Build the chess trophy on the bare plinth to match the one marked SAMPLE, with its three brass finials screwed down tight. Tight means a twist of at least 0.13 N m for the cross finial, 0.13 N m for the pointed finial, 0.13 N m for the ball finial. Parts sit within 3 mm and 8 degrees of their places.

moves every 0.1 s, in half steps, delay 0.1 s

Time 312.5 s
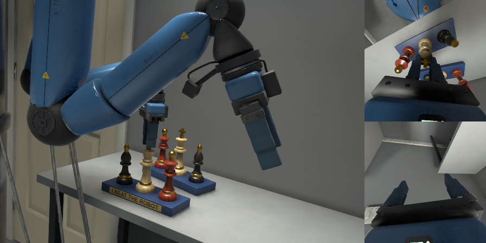C511 R539537387545589491524497597094e450534404 L482574518500600500480500598025e405531502

L500500500500602500500
L500500500500602500500
L500500500500602500500
L500500500500602500500
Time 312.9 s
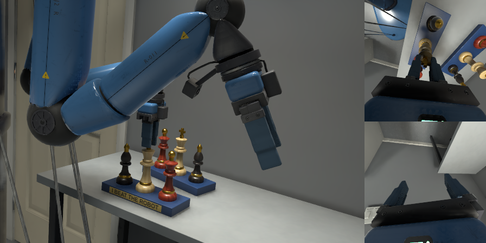C511 R539537387545589491524497597094e450534404 L482574518500600500555500583025e405531502

L500500500500602500500
L500500500500602500500
L500500500500600500500
L500500500500600500500
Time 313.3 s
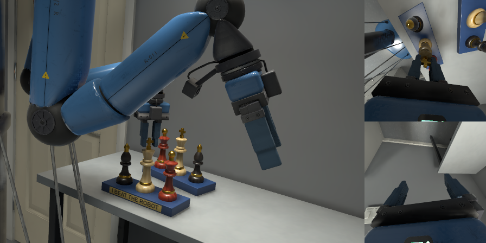C511 R539537387545589491524497597094e450534404 L482574518500600500598500521025e405531502

L500500500500602500500
L500500500500600500500
L500500500500588500500
L500500500500570500514
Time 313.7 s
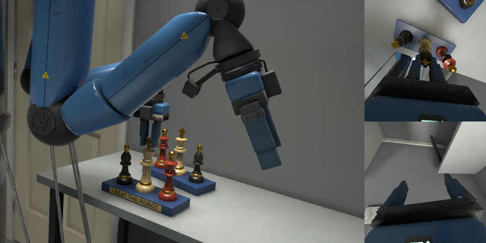C511 R539537387545589491524497597094e450534404 L482574518500600500590500456025e405531502

L500500500500542500500
L500500500500520500500
hold
hold
